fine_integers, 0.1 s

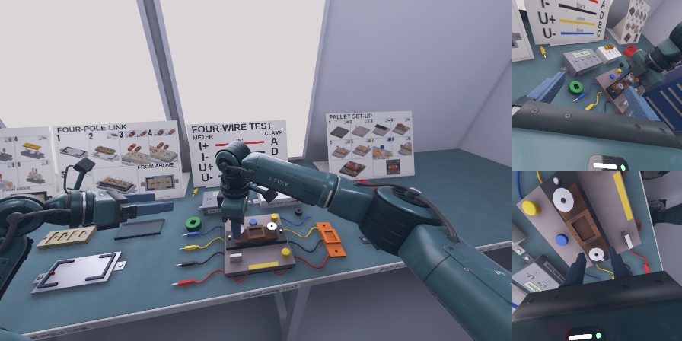R 447 118 75, -1 -1 -100, -100 -6 1, 41. L 415 311 165, 72 -56 -40, -48 -83 28, 110. Base. Camera 118 15 459, 85 14 -51, 17 -99 0
44674,11755,7543,22759,-21525,19,4126,41498,31146,16472,22421,-3888,13096,11000,0,0,0

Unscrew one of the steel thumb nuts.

44786,11806,6599,22764,-21554,24,4126,41493,31144,16479,22419,-3892,13099,11000,-24,3,-1
